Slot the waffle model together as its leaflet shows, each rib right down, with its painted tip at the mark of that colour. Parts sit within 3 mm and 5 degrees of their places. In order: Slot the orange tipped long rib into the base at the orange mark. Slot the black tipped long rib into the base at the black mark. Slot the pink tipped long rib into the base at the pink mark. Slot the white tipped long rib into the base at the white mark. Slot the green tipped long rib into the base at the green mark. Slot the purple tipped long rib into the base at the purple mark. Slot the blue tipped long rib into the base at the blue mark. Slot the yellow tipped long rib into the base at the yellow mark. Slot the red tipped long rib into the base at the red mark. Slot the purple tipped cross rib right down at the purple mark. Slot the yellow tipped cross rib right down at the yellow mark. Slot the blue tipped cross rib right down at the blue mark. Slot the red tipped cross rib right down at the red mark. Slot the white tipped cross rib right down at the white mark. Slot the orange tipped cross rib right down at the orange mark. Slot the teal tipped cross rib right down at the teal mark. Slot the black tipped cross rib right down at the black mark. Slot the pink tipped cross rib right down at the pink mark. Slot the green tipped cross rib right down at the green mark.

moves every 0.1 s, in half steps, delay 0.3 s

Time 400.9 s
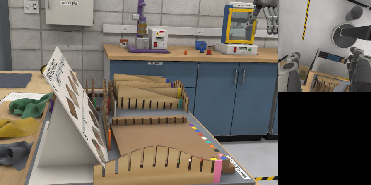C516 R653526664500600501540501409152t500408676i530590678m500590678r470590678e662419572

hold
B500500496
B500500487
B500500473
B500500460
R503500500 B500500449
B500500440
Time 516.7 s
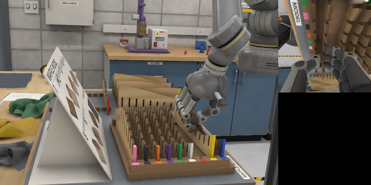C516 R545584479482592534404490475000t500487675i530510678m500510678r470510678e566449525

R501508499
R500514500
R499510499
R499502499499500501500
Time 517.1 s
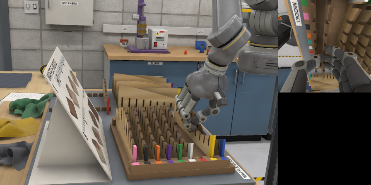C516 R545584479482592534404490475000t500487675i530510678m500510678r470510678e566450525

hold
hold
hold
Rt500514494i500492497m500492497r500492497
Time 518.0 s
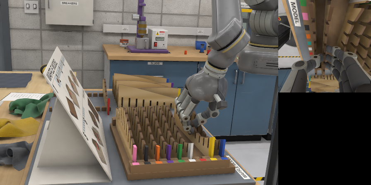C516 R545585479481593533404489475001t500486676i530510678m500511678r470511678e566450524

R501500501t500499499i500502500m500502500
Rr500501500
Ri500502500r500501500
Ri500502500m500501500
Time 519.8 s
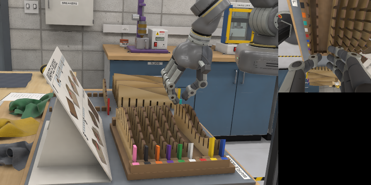C516 R535567495483595527403489476015t500479676i530518678m500518678r470518678e571435545

R442502594490502498500e498492566
R443502592490502498500e496498566
R442504594492500497500
R442506594492500497500
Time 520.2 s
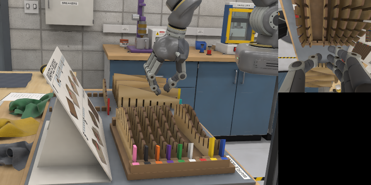C516 R522567515486597521403490478015t500479676i530518678m500518678r470518678e572431559

R439506594490502498500
R438506592490502498500
R441508589490500498500
R441508589492500500500
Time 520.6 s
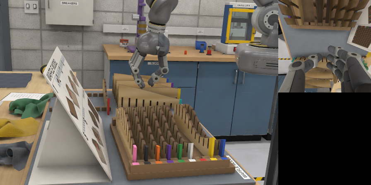C516 R508568538488598513403491479015t500479676i530518678m500518678r470518678e570432577

R439506591493502498500
R442504591492502497500e484532569
R443502592490500498500
R443502595490500498500
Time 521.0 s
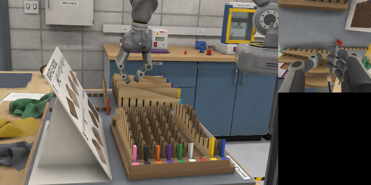C516 R496570556490599507402491480015t500479676i530518678m500518678r470518678e568435587

R443500592492502500500
R442504588492502500500
R442508588490502498500
R450514581493500498500
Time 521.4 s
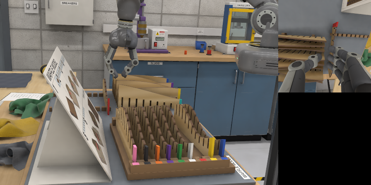C516 R481570579492600499402492481015t500479676i530518678m500518678r470518678e563445605

R460520563494500500500
R474518540m500501500
R485512522499502501500
R492508510500500500500
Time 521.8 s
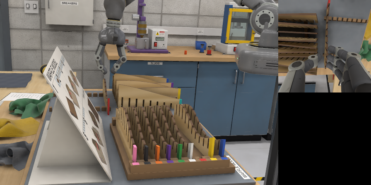C516 R471572595494600493402493482015t500479676i530518678m500518678r470518678e560454613

R497504503500500500500
hold
hold
hold
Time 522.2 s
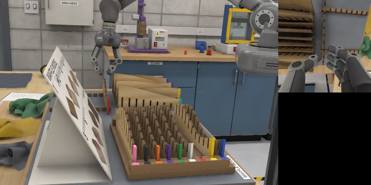C516 R467575601494599491402493483016t500479676i530518678m500519678r470518678e557459616

hold
R500514500
R501530501
R500536500e490522509
R500530500
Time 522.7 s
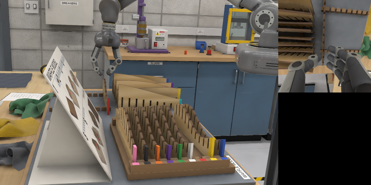C516 R466575601494599491402492483016t500479676i530518678m500519678r470518678e557460616

R500522500
R500514500
R500508500
hold
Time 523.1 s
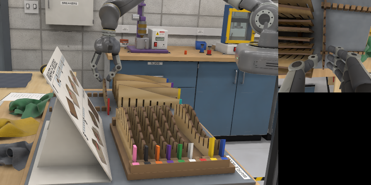C516 R467583601494599491402493483016t500479676i530518678m500519678r470518678e555463617

hold
hold
Rt500505500i500496500m500496500r500496500
hold
Ri500496500m500496500
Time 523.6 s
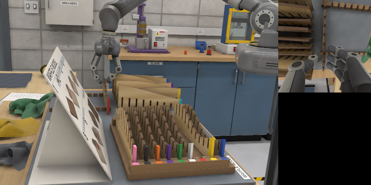C516 R466584601494599491402493483016t500479676i530518678m500519678r470518678e555464617

Rt500505500i500495500m500496500r500496500
Rt500505500m500496500r500496500
Ri500496500m500496500r500496500
Rt500499500i500499500m500496500r500496500
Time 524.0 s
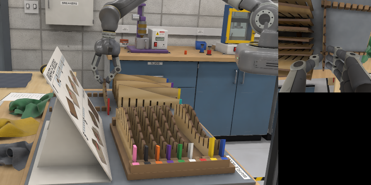C516 R466584601494599491402493483008t500484676i530515678m500515678r470515678e555464617

Rt500501500m500500499r500499500
Rt500512495i500494498m500495498r500495498
Rt500523489i500489496m500491496r500490496
Rt500529484i500485493m500486494r500486493
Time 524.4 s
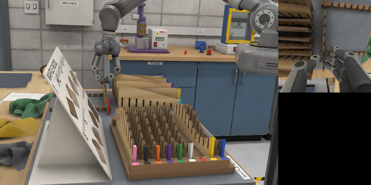C516 R466584601494599491402493483004t500485676i530512678m500512678r470512678e555464617

Rr500486493
R501492501i500484493m500486494r500485493
R501480501
R503466500
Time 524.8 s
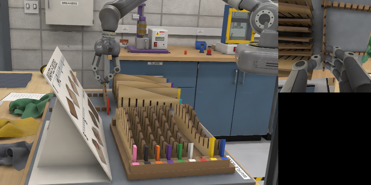C516 R466584601494599491402493483000t500488675i530511678m500511677r470511678e555464617

R501454499
R501456499
R500470500
R500486500
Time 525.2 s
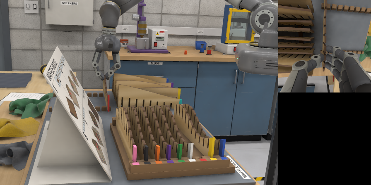C516 R467579601494599491402492483000t500488675i530511678m500511677r470511677e556462617

hold
hold
hold
R509482486
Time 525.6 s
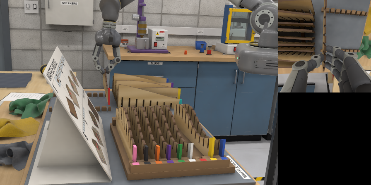C516 R467573601494599491402493483000t500488675i530511678m500511677r470511677e558459616

R518460473
R529436457
R535424446
R538428438500498500500e541444474
R543440431e538450473
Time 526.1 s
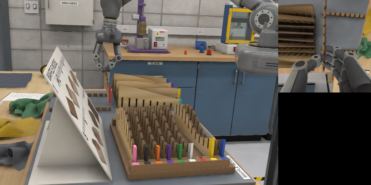C516 R469569598494599491402492483000t500488675i530511678m500511677r470511677e560455614

R549460423e534456469
R555480415501498499500e530460465
R558490412
R558490412
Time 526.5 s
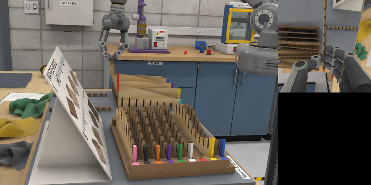C516 R478553583493599491402491482000t500488675i530511678m500511677r470511677e571440606

R559492413
R558492409499498501500
R556492411
R558492412
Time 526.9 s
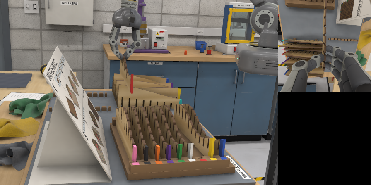C516 R489551566493599493402492482000t500488675i530511678m500511677r470511677e576433600

R559496413500498500500
R558502412
R555504412e507490469
R555504415499498499500e503494470
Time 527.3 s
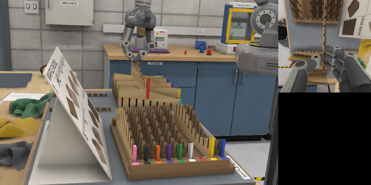C516 R502549546492599492402491481000t500488675i530511678m500511677r470511677e582427590

R555504415500498500500e504494466
R556504411500498500500
R558508412
R556516416
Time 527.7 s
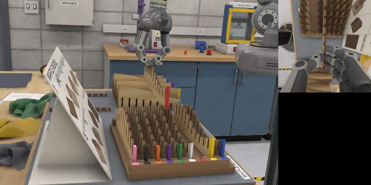C516 R515550527492599493403491480000t500488675i530511678m500511677r470511677e584424582

R550542430500498500500
R538568446
R523572466
R514558482
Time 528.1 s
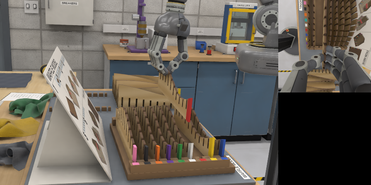C516 R529553506492599494403491479000t500488675i530511678m500511677r470511677e582425571

R507536493
R503518497
R500508500
R499502501499500501500
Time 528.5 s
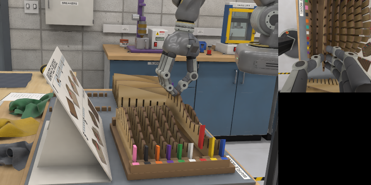C516 R534567499492600494403491478000t500488675i530511678m500511677r470511677e574429565

hold
hold
hold
hold
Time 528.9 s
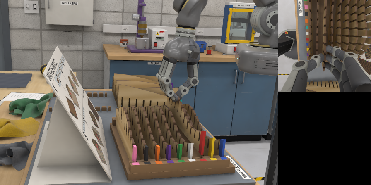C516 R534569499492599493403491478000t500488675i530511678m500511677r470511677e573430564

R500500500501502501500
R500502497
R500506497
R500510497501500499500
R501510499503500500500
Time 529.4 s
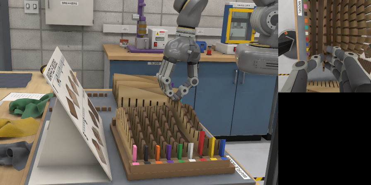C516 R534570498491599494403490479000t500488675i530511678m500511677r470511677e573430563

R502510496500500500500
R502512496496500498500
R500518503493500498500
R500522506490500498500
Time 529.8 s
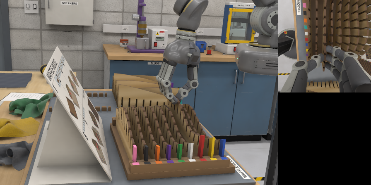C516 R534572498491599495403490479000t500488675i530511678m500511677r470511677e572431562

R501514504
R500506503497500500500
hold
hold
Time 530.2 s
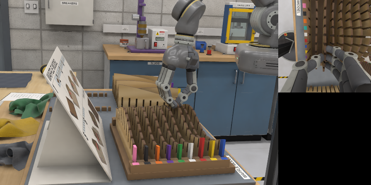C516 R534576499493599490403491479000t500488675i530511678m500511677r470511677e569433563

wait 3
Rt500513494i500492497m500493498r500492497
Rt500501500i500499500m500499500r500499500
Rt500498500i500501500m500501500r500501500
Rt500498500i500503500m500503500r500503500
Rt500498499i500503499m500503499r500503499
hold
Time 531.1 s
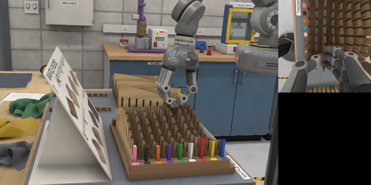C516 R534576499492599490403490479001t500487675i530511678m500512678r470512678e569433564

Rm500501500
Rt500498500i500501500r500501500
Ri500501501m500501501r500501501
Rt500498501
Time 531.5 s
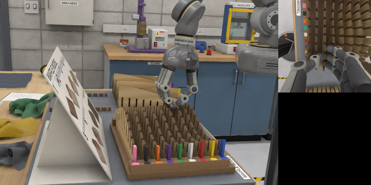C516 R534576499493599490403490479007t500485675i530514677m500515677r470515677e569433564

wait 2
R500482500t500499500
R500466500e515488519
R500474500
R499492501
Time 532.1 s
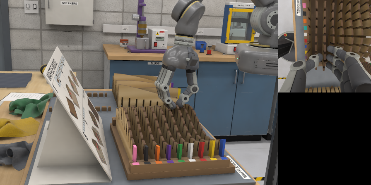C516 R534576499493599490403491479010t500482676i530516678m500516678r470516678e570432564

hold
hold
hold
hold
